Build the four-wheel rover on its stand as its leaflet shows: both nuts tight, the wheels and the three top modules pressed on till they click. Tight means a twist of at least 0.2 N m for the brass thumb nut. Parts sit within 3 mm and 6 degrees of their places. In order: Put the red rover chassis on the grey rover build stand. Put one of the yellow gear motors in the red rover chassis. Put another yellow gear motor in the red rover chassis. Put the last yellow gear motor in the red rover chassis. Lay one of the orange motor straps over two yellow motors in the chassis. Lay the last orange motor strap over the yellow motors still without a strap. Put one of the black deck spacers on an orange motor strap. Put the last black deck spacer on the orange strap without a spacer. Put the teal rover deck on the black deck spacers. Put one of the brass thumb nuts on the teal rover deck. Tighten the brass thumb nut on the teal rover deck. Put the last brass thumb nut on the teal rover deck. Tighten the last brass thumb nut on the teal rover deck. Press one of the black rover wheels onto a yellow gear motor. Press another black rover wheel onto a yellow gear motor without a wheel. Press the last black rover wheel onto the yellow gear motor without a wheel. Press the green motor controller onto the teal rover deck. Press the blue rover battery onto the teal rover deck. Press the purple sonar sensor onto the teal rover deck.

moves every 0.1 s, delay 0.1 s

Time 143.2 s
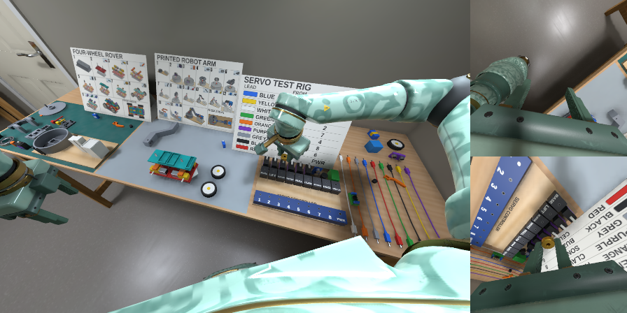C552 R536606332523595521432500573024e594541315 L392602287501600502473498596069e363544221

R436499501500487501500
R436498500499487501500
R435498499499487501500
R434498499500487501500
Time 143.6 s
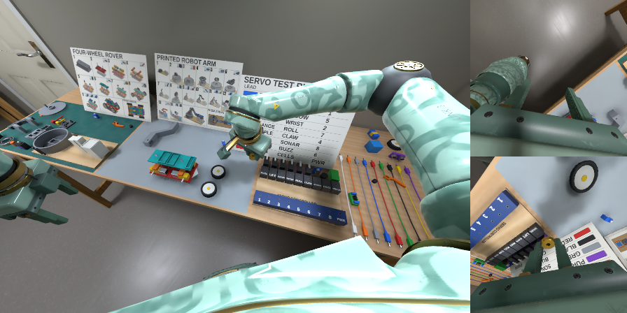C552 R509606333518595524420500559024e570541322 L392602287501600502473498596069e363544221

R435498499500487501500
R435498499500487501500e443503498
R435499499500487501500e444505494
R434500498500487501500e443504489
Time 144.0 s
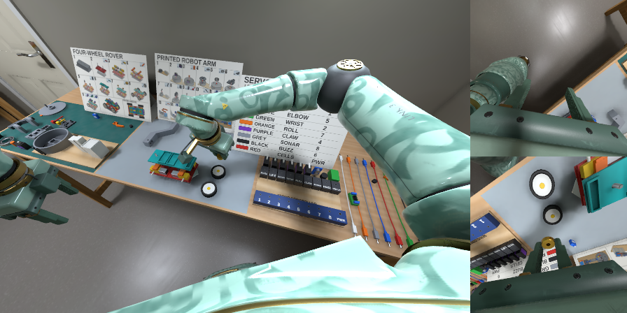C552 R482605333514595527410501543024e545541322 L392602287501600502473498596069e363544221

R435499498500487501500e445503485
R440497497501488501500e449502482
R455497497501491501500
R472498498500494501500
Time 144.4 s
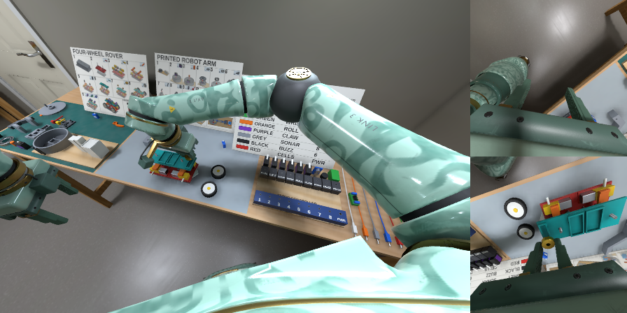C552 R458604332509595529404501529024e524542315 L392602287501600502473498596069e363544221

R487499500
R496500500500499501500
hold
hold
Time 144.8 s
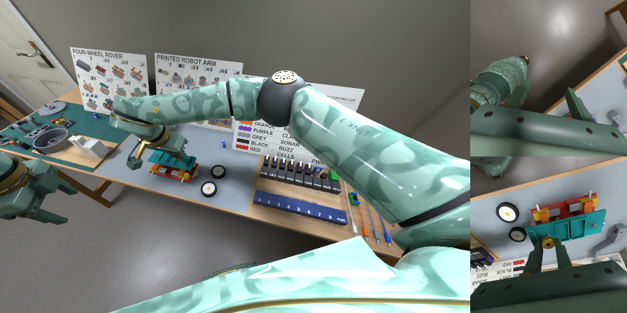C552 R454604332508595529403500526024e521542313 L392602287501600502473498596069e363544221

R501501501
R501503501
R500504501
R500506500
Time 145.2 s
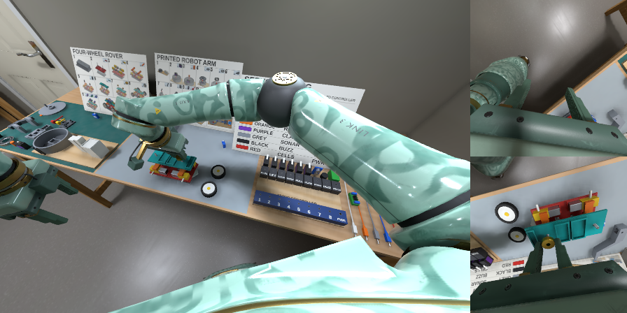C552 R454606332508595529403500526024e521543313 L392602287501600502473498596069e363544221

R500507500
R500508500
hold
hold
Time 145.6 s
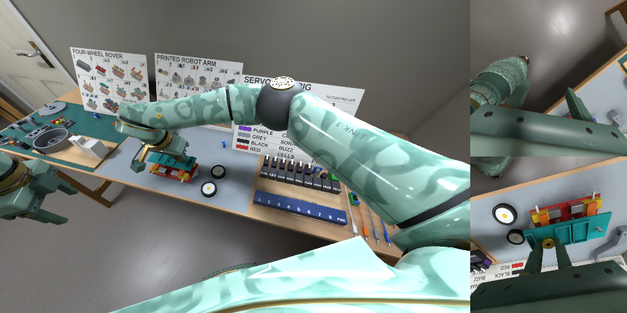C552 R454609332508595529403500526024e521544313 L392602287501600502473498596069e363544221

hold
R500500499500500500515
R500500499500500501512
hold
R501499500
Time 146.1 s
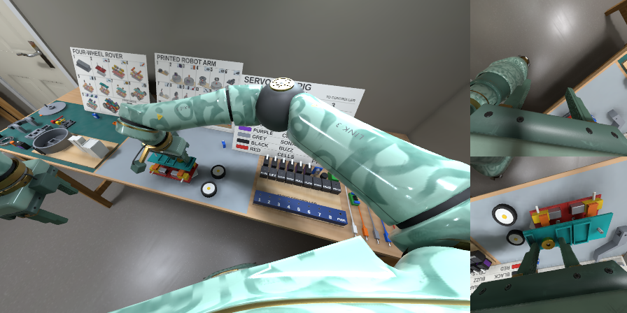C552 R454609332507595529403499526036e521545313 L392602287501600502473498596069e363544221

R501497500498500500500
R500493500493500502500
R500494499486500504500
R501498499480500505500
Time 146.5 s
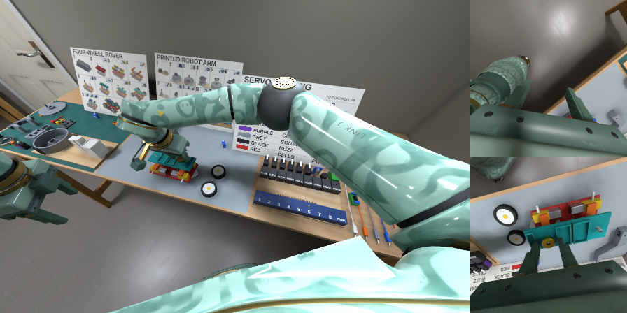C552 R454607332505597522403499526036e523545314 L392602287501600502473498596069e363544221

R501503499482500505500
R501508499489500503500
R500508499
R500504499499500500500
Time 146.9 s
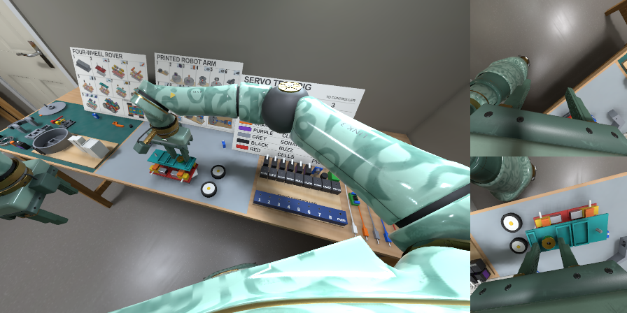C552 R454609332500600501404500526036e524548314 L392602287501600502473498596069e363544221

R500501499
hold
hold
hold
R500499500500496500500
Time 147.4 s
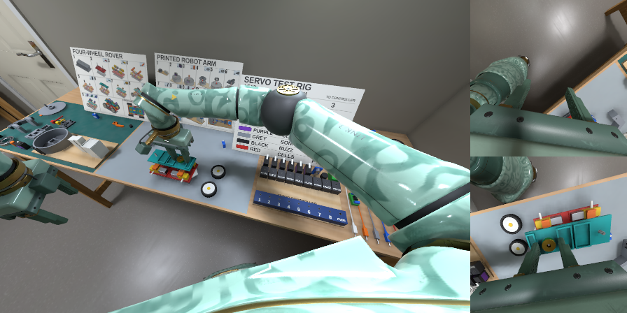C552 R454610332500600501403500526036e524548314 L392602287501600502473498596069e363544221

R500499500500480500500
R501499500500464500500
R501499499500455500500e501498500
R501499500500453500500
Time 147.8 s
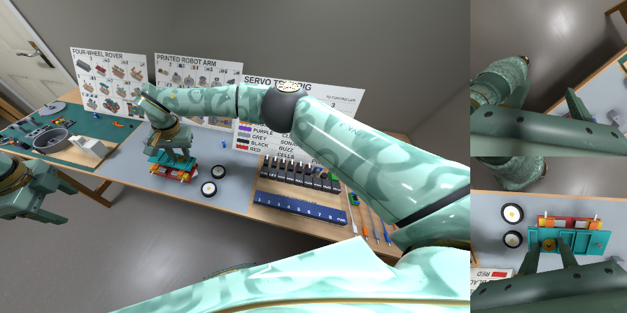C552 R454610332500600501402500482036e524547315 L392602287501600502473498596069e363544221

R500500500500453500500
R500500500500457500479
R500499500500473500500
R501499500500490500500
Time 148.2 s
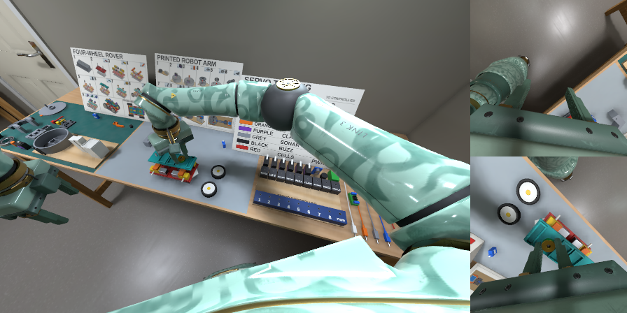C552 R454610332499600500428500431024e524545315 L392602287501600502473498596069e363544221

hold
hold
hold
R501499499500522500500
R501499499500544500500
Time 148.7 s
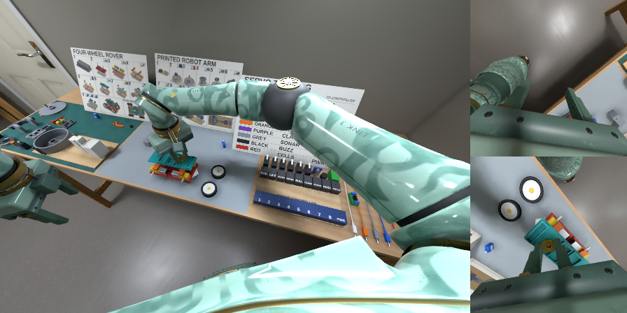C552 R454610332499600500421500439024e524545315 L392602287501600502473498596069e363544221

R501499499500554500500
R501499499500555500500
R501499499500555500500
R501499500500555500500e501511499
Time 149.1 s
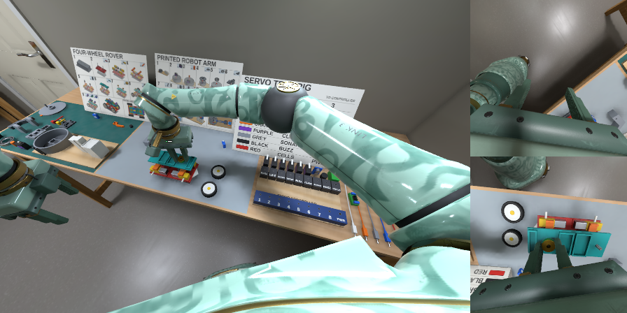C552 R454610332500600501401500515024e524547315 L392602287501600502473498596069e363544221

R501499500500555500500
R501498500500555501500
R501499500500554501500
R501499500500554500500
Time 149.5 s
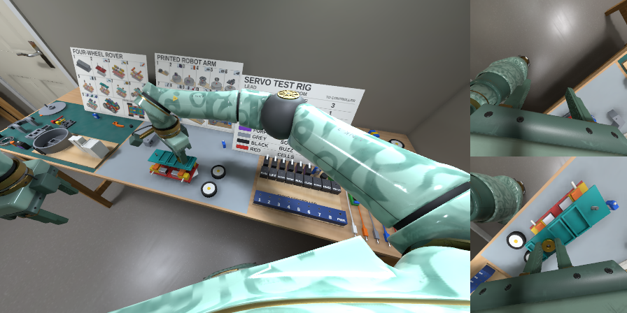C552 R454610331500600500442500582024e524551314 L392602287501600502473498596069e363544221

R500499500501555500500
R500499500501555500500
R500498500500554500500
R501499500500555500500e500502500
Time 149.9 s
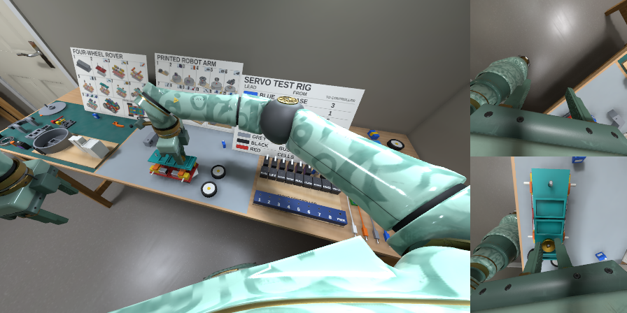C552 R454610331501600500519500598024e524554313 L392602287501600502473498596069e363544221

R501499500501555500500
R500499500501555500500e500499500
R500498501501555500500
R500498501500554500500e500499500
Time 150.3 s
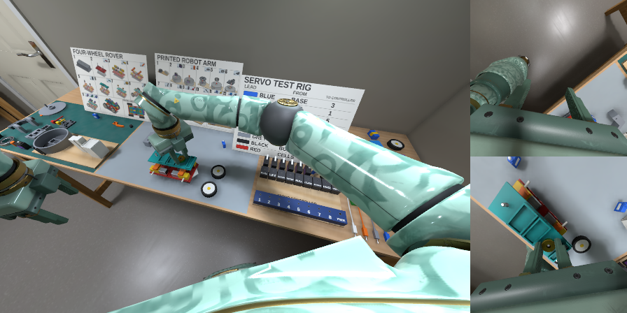C552 R453610331500600500584500554024e524555313 L392602287501600502473498596069e363544221

R501499500500555500500e500498501
R500499499500555500500
R500499499500555500500e500500500
R500499499500554500500
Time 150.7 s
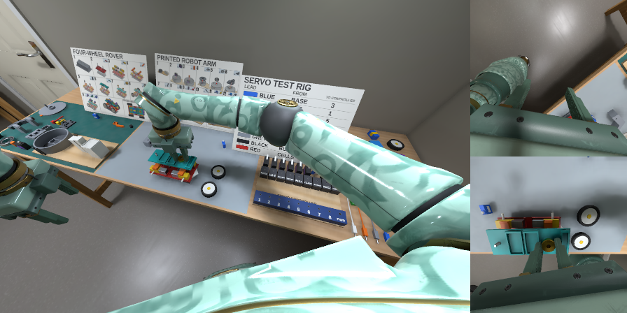C552 R453610331500600499597500476024e524555313 L392602287501600502473498596069e363544221

R500499500500554500500e500498501
R500499500500555500500
R501499500500555500500e501499501
R501498500501555500500
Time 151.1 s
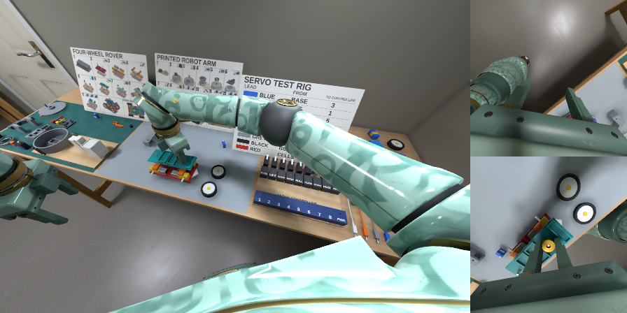C552 R453610331500600499550499414024e524555313 L392602287501600502473498596069e363544221

R501498500501555500500e502498501
R501498500500555500500
R501498500500555501500
R501499500501551500500
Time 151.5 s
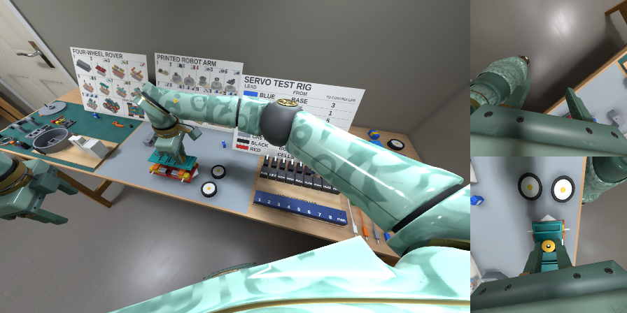C552 R453610332499600499472499404024e524556313 L392602287501600502473498596069e363544221

R501499499500532500500
R501499499500512500500
hold
hold
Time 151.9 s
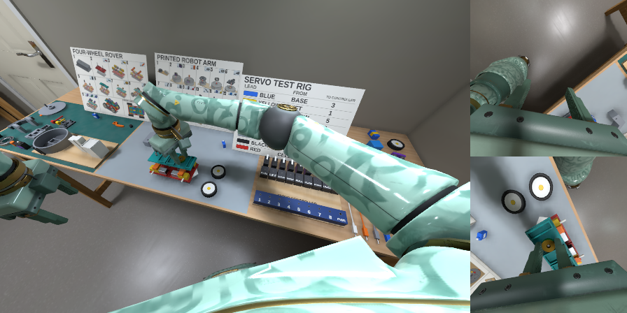C552 R454610332499600500446499416024e524557313 L392602287501600502473498596069e363544221

R501498500500500500515
R501498500500500500512
hold
R500500499
